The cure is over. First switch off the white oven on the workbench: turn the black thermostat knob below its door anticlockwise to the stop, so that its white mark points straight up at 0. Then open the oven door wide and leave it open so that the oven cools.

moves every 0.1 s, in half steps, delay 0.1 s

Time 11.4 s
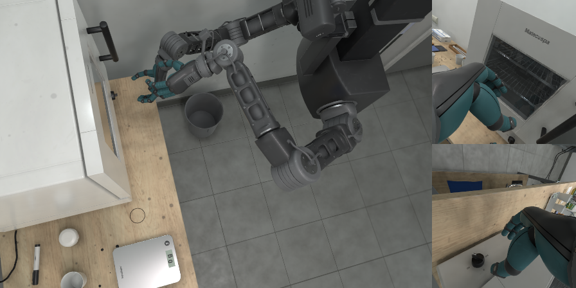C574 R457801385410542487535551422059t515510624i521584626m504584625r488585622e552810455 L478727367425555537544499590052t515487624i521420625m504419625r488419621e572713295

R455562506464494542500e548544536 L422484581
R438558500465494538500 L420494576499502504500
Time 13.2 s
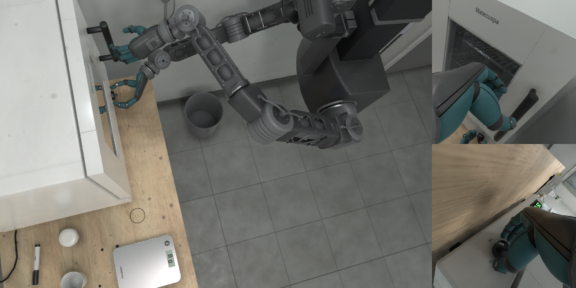C574 R434816383403500475523534409039t515523624i521575625m504578625r488578622e552810461 L453727390425553539546500589052t515487624i521420625m504419625r488419621e559717326

Rt500506501i500489500m500489500r500488500
Ri500489500m500488500r500488500
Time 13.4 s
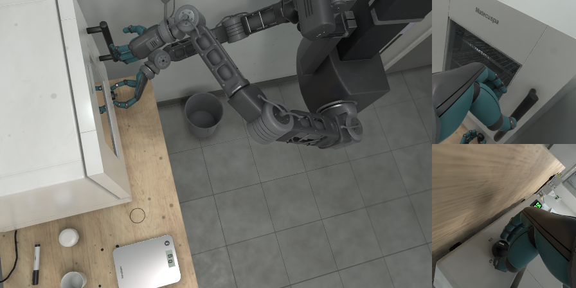C574 R434816383403500475523534409041t515520624i521575625m504577625r488577622e552810461 L453727390425553539546500589052t515487624i521420625m504419625r488419621e559717326

Rt500501500i500499500m500499500r500494500
Rt501507498i500497499m500502500
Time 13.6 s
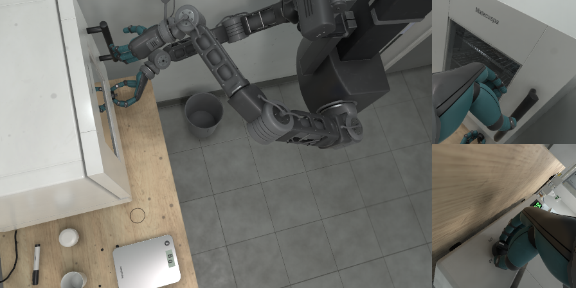C574 R434816383403500475523534409029t515525625i521569626m504569625r488568622e552810461 L453727390425553539546500589052t515487624i521420625m504419625r488419621e559717326

Rt501516495i500492497m500500498
Rt502519494i500489497m500496498
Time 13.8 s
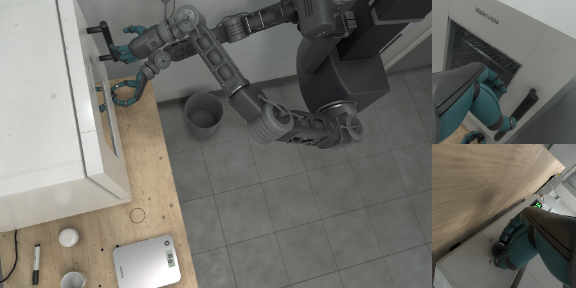C574 R434816383403500475523534409029t515525624i521569625m504571625r488567622e552810461 L453727390425553539546500589052t515487624i521420625m504419625r488419621e559717326

Rt501517495
Rt501518495i499486497m500494499r500498500
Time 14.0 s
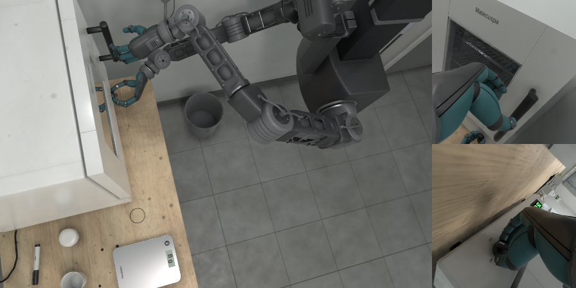C574 R434816384403500475523534409027t515527624i522569625m504570624r488567622e552810461 L453727390425553539546500589052t515487624i521420625m504419625r488419621e559717326

hold
Rt502518495m500495499
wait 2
R500500500504500501500
R500500500508500502500
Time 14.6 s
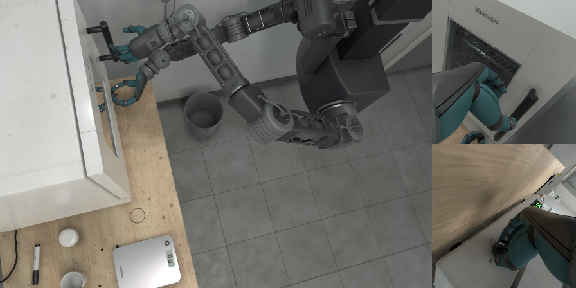C574 R434816383403500475524534409027t515527624i521568626m504569625r488565622e552810461 L453727390425553539546500589052t515487624i521420625m504419625r488419621e559717326

R500500500517500505500
R501500498533500509500
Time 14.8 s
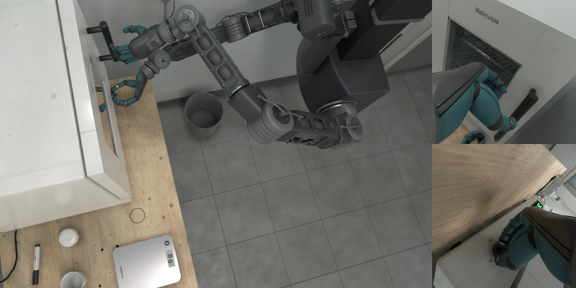C574 R434816383403500475523537410027t515527624i521568626m504569625r488565622e552810462 L453727390425553539546500589052t515487624i521420625m504419625r488419621e559717326

R501500498557500513500
R501500498578500519500
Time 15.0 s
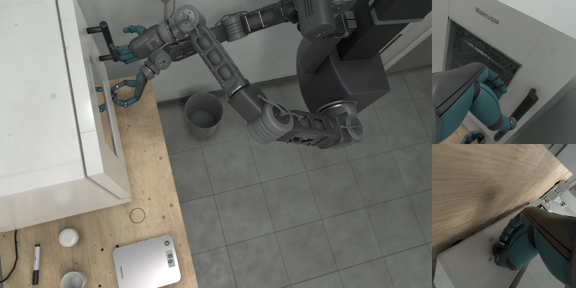C574 R434816383403500475522546414027t515527624i521568626m504568625r488565622e551809462 L453727390425553539546500589052t515487624i521420625m504419625r488419621e559717326

R500500500589500522500 L500500500500502500500
R500498500593500525500
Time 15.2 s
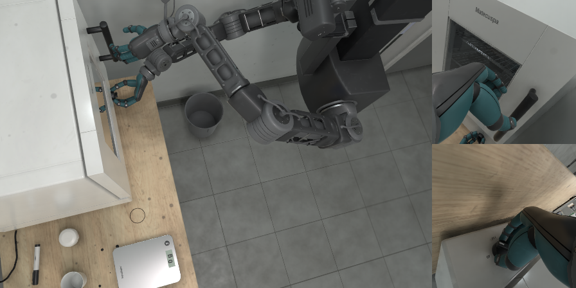C574 R434816384403500475517573434027t515526624i521568626m504568625r488565622e547804462 L453727390425553539546500589052t515487624i521420625m504419625r488419621e559717326

R501500498593500525500e474468472
R501500498593502523500
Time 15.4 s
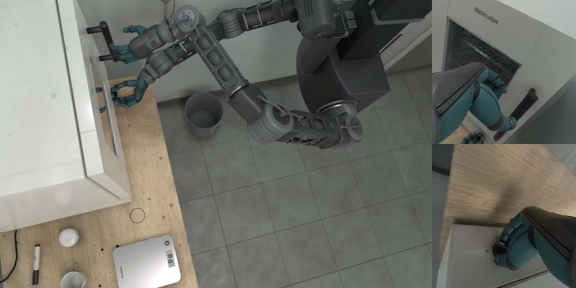C574 R434816384403500475512588453027t515526624i521568626m504568625r488565622e546802461 L453727390425553539547500589052t515487624i521420625m504419625r488419621e559717326

R501500498593502523500
R501500498593500523500
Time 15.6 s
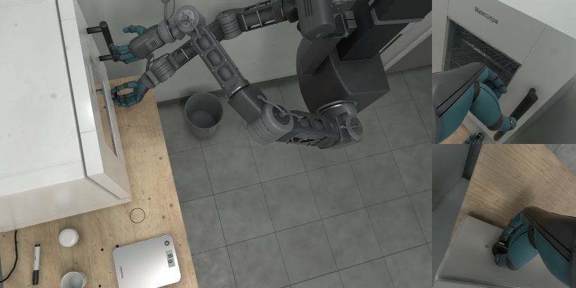C574 R434816384403500475504598483027t515526624i521568626m504568625r488565622e543799458 L453727390425553539547500588052t515487624i521420625m504419625r488419621e559717326

R501500498593500523500
R501500498591500523500
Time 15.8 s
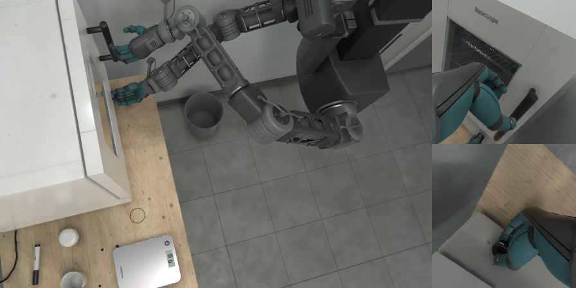C574 R434815383403500475496599515027t516526624i521568626m504568625r488565622e541796455 L453727390425553539547500589052t515487624i521420625m504419625r488419621e559717326

R501500498591502523500
R501500498593500523500
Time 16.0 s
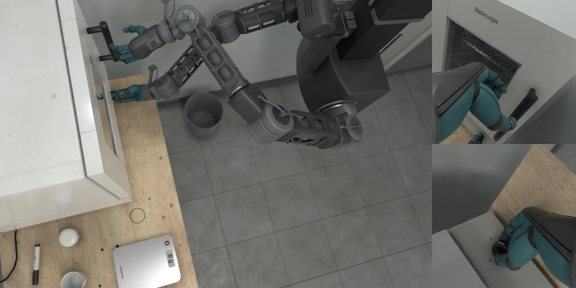C574 R434815383403500475487585552027t516527624i521568626m504568625r488565622e539791447 L453727390425553539547500589052t515487624i521420625m504419625r488419621e559717326

R501502498593500525500
R501502498589500524500
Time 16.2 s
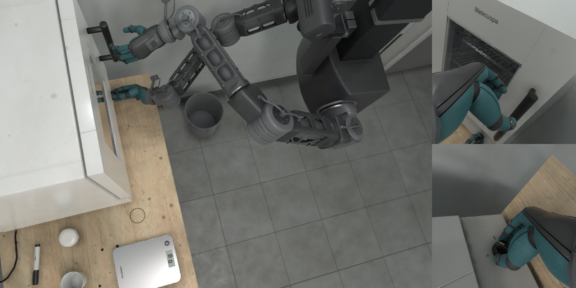C574 R434815383403500475482569571027t516527624i521568626m504568625r488565622e539790445 L453727390425553539547500589052t515487624i521420625m504419625r488419621e559717326

R501502498577502521500
R501502498562502515500
